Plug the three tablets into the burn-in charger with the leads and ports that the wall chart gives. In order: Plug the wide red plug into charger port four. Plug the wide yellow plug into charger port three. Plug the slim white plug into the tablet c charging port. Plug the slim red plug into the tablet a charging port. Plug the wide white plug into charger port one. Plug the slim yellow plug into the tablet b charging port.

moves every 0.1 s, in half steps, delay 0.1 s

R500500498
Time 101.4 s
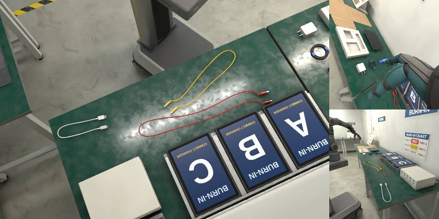C570 R609753470500600500575500434081t513490603i518589604m503589605e513695507

B502500495
B507498484
B515497467
B522495451
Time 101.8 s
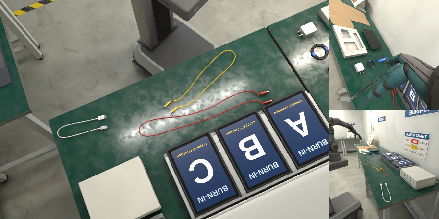C570 R608753463500600500572500431081t513490603i518589604m503589605e514695503

B527493438
B531491429
B533491424
B532491424
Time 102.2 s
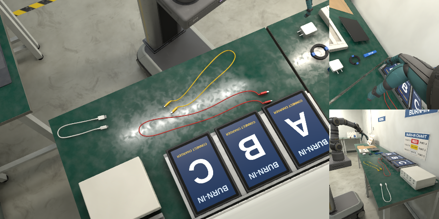C570 R603753432500600500558500418081t513490603i518589604m503589605e517695489

B530492430
B526493439
R498498500 B521495452
B514497468
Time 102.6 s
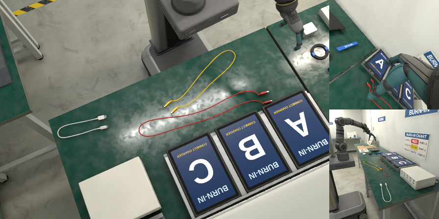C570 R592753405500600501543501410081t513490603i518589604m503589605e518695476

B507499485
hold
hold
hold
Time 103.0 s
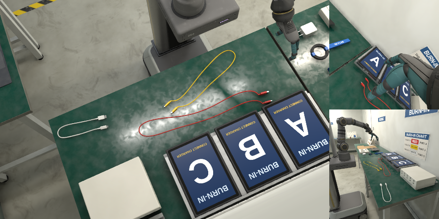C570 R590753401500600500540500408081t513490603i518589604m503589605e518695474

hold
hold
hold
Ri501500500m501500500
Ri502500500
Rm502500500
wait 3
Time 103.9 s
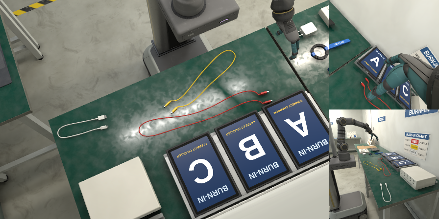C570 R590753401500600500540500409081t513490603i520589604m505589605e518695474

hold
R500506496501490510500t500502501i500495501m500497500
R500512494501478520500t500508501i500489501m500492500
R500518492502468530500t500512501i500486501m500488500
R502520492504462534500t500512501i500488500m500488500
R502522492504460536500i500489500m500488500
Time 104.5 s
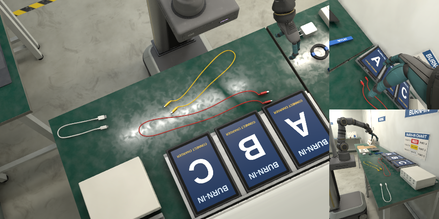C570 R590754400490600500549505413069t513497604i520577606m505580605e520695472

R502522492506460534500t500506499i500489500m500488500
R500524492506458534500t500503498i500489500m500488500
R499524490506458532500t500507499i500489500m500488500
R499526490508456532500t500511500i500494500m500490500
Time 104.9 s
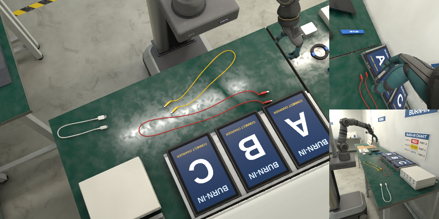C570 R590758399472596499564518425047t513506605i520564606m505566605e525697467

R501526490508456530500t500511500i500495500m500495500
R500528492510454529500t500511500m500496500
R498530492510454529500t500504499i500495499m500496499
R496532492511454527500t500501500i500499500m500499500
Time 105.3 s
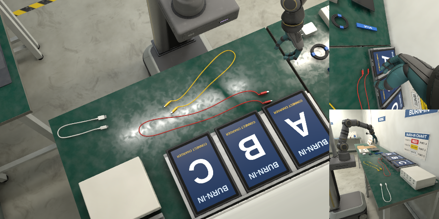C570 R589762398458591495575532443028t513518605i520558606m505558605e529699463

R499532490511452525500t500501500
R499532490513452525500t501510498i500497499m500496499
R497532490513452523500t500502500i500501500m500501500
R497534490515452521500t500501500m500501500
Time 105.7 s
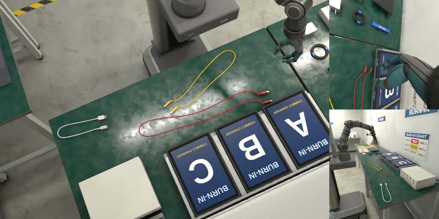C570 R589766397448585489582545464021t513522604i520555605m505556605e532702458

R496534492515452519500
R495534490515450517500
R496534492515450517500
R495536490515450515500
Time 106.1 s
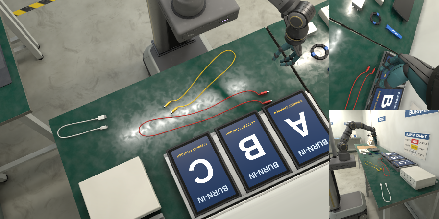C570 R588771395443580481582555489024t513521604i520557605m505558605e535705454

R495536490515450513500
R495536490517450511500
R493536490517448511500
R495536490518448509500
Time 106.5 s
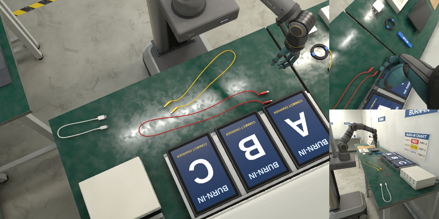C570 R588777394444578473578561514024t513521604i520557605m505558605e536708449

R493536490518448507500
R495536490518448505500
R493536490518448505500
R493536490518448503500
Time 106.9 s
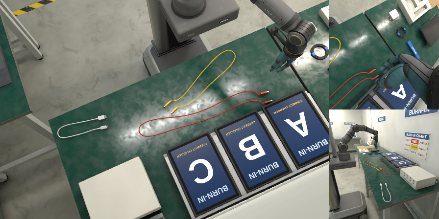C570 R587782392449579466568561540024t513521604i520557605m505558605e537712444

R493536490518450501500
R493536490520450499500
R493534490520450497500
R491534489520448495500
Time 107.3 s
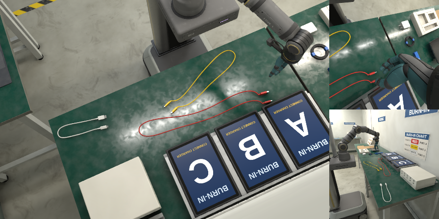C570 R587788391458582461554557562024t513521604i520557605m505558605e537716440

R491534489518448493500
R491534489518448493500
R491534489519450491500
R493534490519450489500
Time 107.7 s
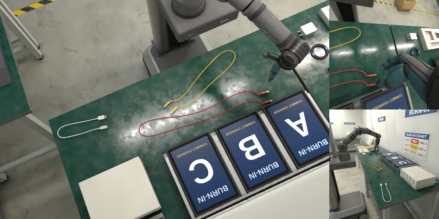C570 R586793389471587460537549579024t513521604i520557605m505558605e536720435

R493534488519450487500
R493534488519450487500
R491532489519450485500
R491532489519452483500
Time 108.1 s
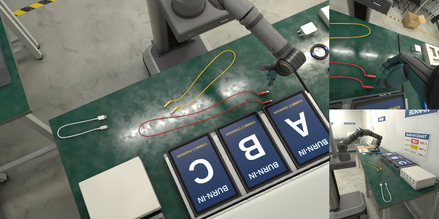C570 R585798388487592463517539591024t513521604i520557605m505558605e535725431

R491530489519452481500
R493532490517452481500
R492530492517452479500
R492530492517454477500
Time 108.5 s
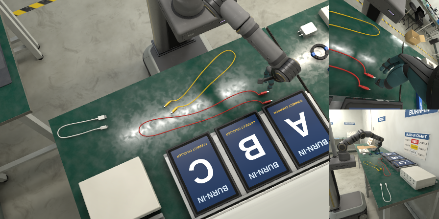C570 R585803386504596471497529596024t513521604i520557605m505558605e534730427

R494532492517456477500
R494542492515462479500
R494550494511468483500
R496542496507480488500
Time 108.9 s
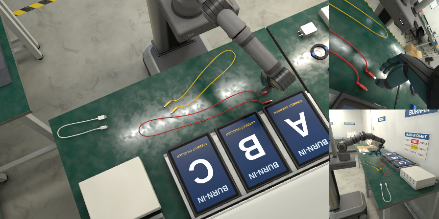C570 R584808386520596482479522595024t513521604i520557605m505558605e533736424

hold
R498512498
R498504500
hold
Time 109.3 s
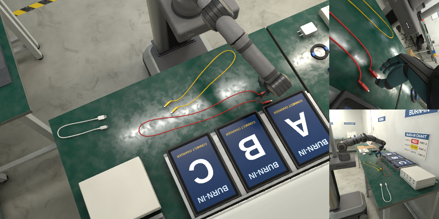C570 R584813385524596485473521594024t513521604i520557605m505558605e532738423

hold
R492510502t500502500i500497500m500498500
R486520501i500498500m500499500
R486530499t501511498i500494499m500495499
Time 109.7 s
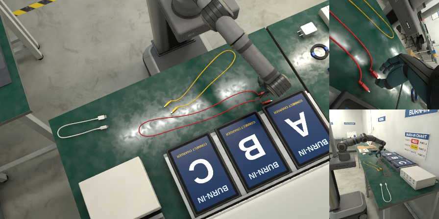C570 R583814385525596485473521594021t513522604i520555605m505557605e532738423

R490532497t500503500i500496500m500496500
R496530496t499503500m500496500
R498524496t500502500i500498500m500499500
R498518498t499499501i501500500m500499500
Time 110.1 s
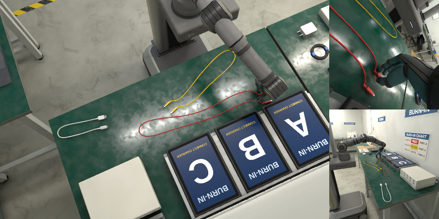C570 R582819385525596485473521594013t513527604i520552605m505553605e532740422

R498510498t500504499i500497499m500497499
Rt501512496i499493498m500493498
Rt500499500i500501500m500500501
Ri500502501m500497501
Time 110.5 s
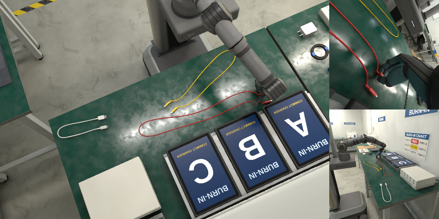C570 R582820385524596485473521594005t513531603i520549604m505549604e532741422

R500500500t500504499i500498499m500498499
Rt502516494i499493497m499493496
Rt502518493i499492497m499493496
R500498500t502514495
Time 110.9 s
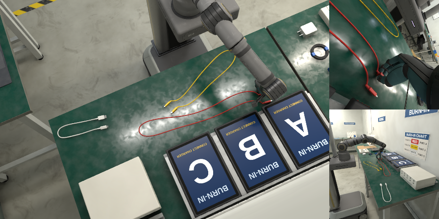C570 R582820385524596485473521594003t513532603i520548604m505548604e532741422

R500496500
R500492500t501514495i498492498
R498486502t501515494i498491497m500493497
R498478504t501516494m500492497
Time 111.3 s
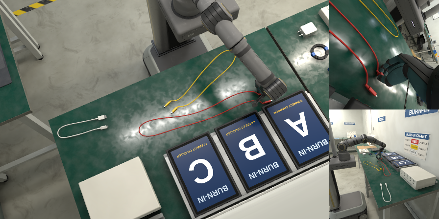C570 R583819385524596485473521594003t513532603i520548605m505548604e532741422

R496466506t502516493i498490496m500491496
R495446510t502517493i498489496
R493422516t502518493m499490496
R493420516t502518492m499490495
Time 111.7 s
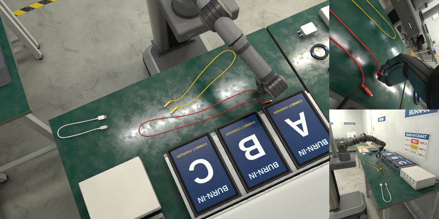C570 R582813386524596485473521594003t513532603i519548605m505548604e530736423

R495440512t502519492
R498466508i498489495
Rt503520491i498488495
Rm500490495
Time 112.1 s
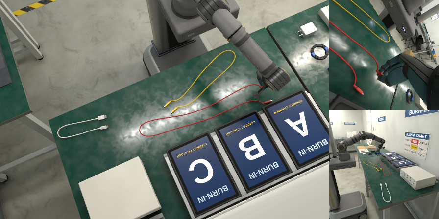C570 R582805388525596485473521594003t513532603i519548605m505547604e529731425

Rt503521490
hold
Rt503522490
hold
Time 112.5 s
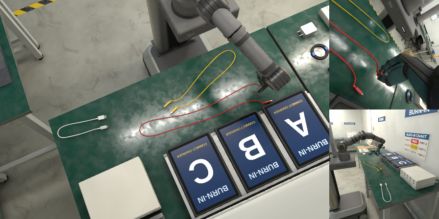C570 R582805388525596485473521594002t513533603i519548605m506548605e529731425

R498500498
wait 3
R498498500
B500495500
B500486499
B500475499
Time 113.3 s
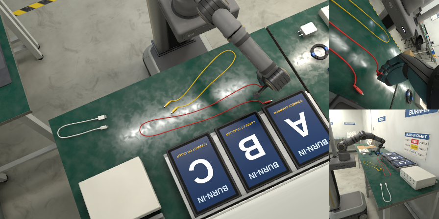C570 R581805387524596485473521594002t513533603i519548605m506548605e527731424

B501464500
B501455500
B501446500
B500439500
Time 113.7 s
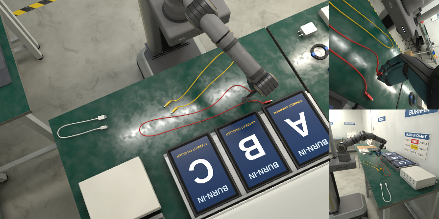C570 R567805381524596485473521594002t513533603i519548605m506548605e511731417

B500433500
B500429500
B501427500
B501426500
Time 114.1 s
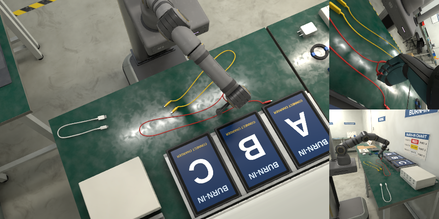C570 R542805370524596485473521594002t513533603i519548605m506548605e486731405

B501426500
B501428500
B501432500
B500438499
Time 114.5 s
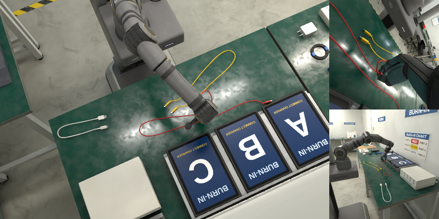C570 R515805358525596485473521594002t513533603i519548605m506548605e460731393

B500445499
B500453500
B501462500
B501472500
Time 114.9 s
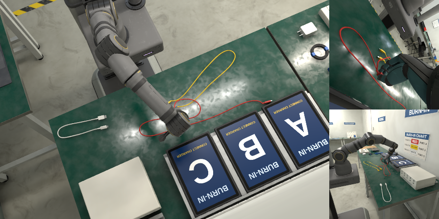C570 R496805349525596485474521594002t513533603i519548605m506548605e442731385

B500483500
hold
hold
hold
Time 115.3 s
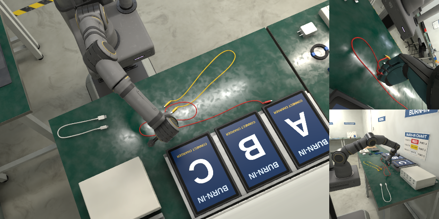C570 R490805346525596485474521594002t513533603i519548605m506548605e438731384

Rt502521490i498487494m498489494
hold
hold
R494488498490510505500
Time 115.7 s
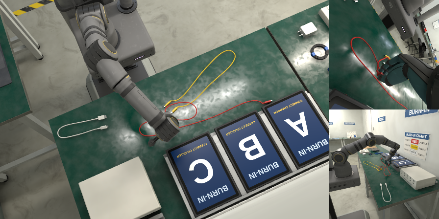C570 R491805347524596485474521594002t512533603i519548605m504547604e438731384

R486478497481518509500t503523489i498486494m501488494
R476472495471526514500t503524488i498485493
R468474492467532516500
R461478488463534518500i497486494m499487493
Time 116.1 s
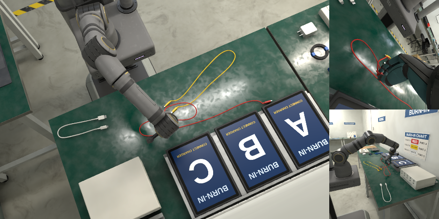C570 R489803346518595475480529594002t512533603i521547605m505548605e437724387

R453482483463534518500i495488495
R445486479461534518500t505527486i494488495m499486492
R439488477463534518500
R431492474463536518500
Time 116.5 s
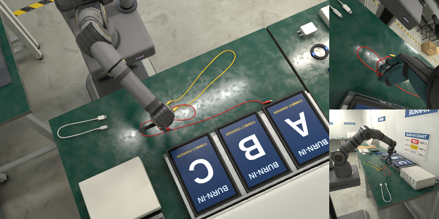C570 R482800343504589455493545589001t511533603i521547605m502547605e435716393

R425494472463536518500
R419498470463536518500
R416500469461534518500
R412502467461534520500
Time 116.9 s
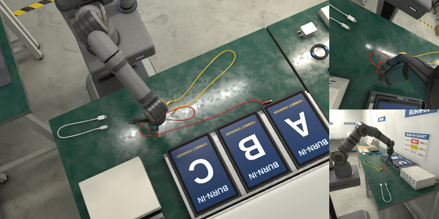C570 R470799338486578440504561579001t511533603i520548605m501547604e434711399

R410504467463534520500
R408506467463536520500
R408508465463536518500
R408512465463534518500
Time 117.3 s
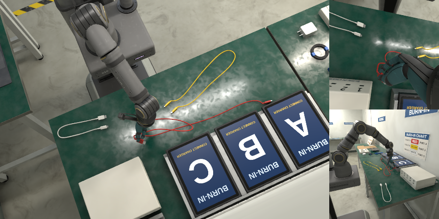C570 R456799333467563430510576564001t512533603i520548605m501547604e434708402

R408514465461534518500
R410516465461534518500
R414516465461534518500
R418518464463536518500
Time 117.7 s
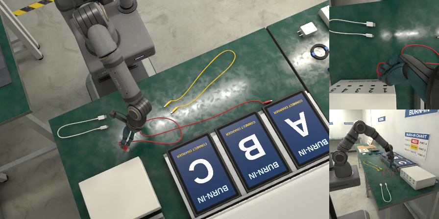C570 R442801328449545427512588546001t512534603i520548605m501547604e436709402

R424522464463534520500
R430524464463534520500
R436526467461534520500
R442528467461534518500
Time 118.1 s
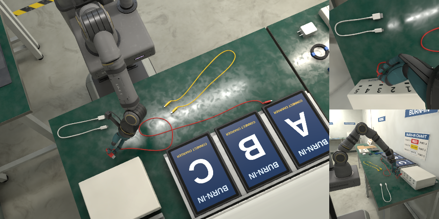C570 R430804322433526431509596527001t512534603i520548605m501547604e442714398

R450530467461534518500
R458540464469528514500
R468544460477520511500
R478538469
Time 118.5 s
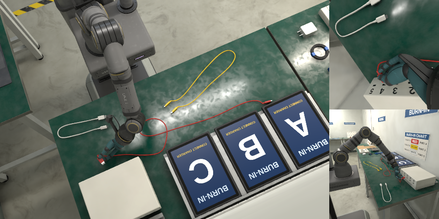C570 R423808318420508440504600508001t512534603i520548605m501547604e448723393

R487524479494506504500
hold
Rt503520491i498488495m503490495
Rt503518492i498489495m504491496
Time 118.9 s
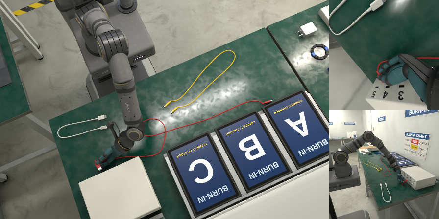C570 R420812315418503443502600503001t512534603i520548605m501547604e449727391

Rm503491496
hold
hold
R498498502505500486500
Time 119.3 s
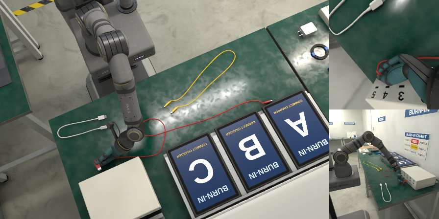C570 R420812314418503443502600503002t513533603i521548605m505547605e449728391

R496496504511500473500
R494494506516500459500
R494494508519500453500
R494494508519498451500t503522490i497487495m500489494
